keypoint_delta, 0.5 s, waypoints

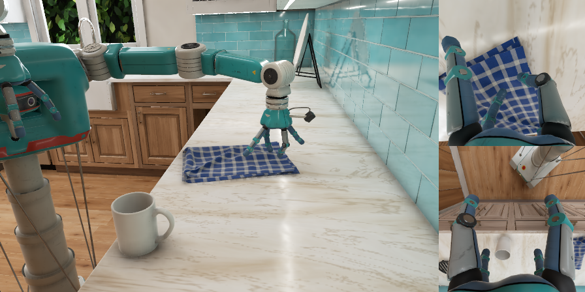R -402 168 601, 0 100 0, 81 0 58, 126, tips 0 -73 123, 72 0 123, 0 72 123, -72 0 123. L 146 343 841, -1 100 1, 44 1 -90, 29, tips 0 21 123, 93 0 111, 0 -22 123, -96 0 109. Camera 401, -1 36 93, 100 3 0

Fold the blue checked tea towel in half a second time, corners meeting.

R500500500500500500500500500 L497539493482500491521500510i503500497m500500500r499500500
